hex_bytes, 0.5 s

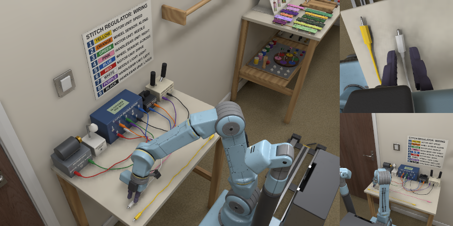R -141 1056 673, -23 92 -33, -82 0 58, 20. Base. Camera 1939, 0 67 74, 100 1 0

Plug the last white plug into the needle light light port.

8038038AC800800800BA7800800800
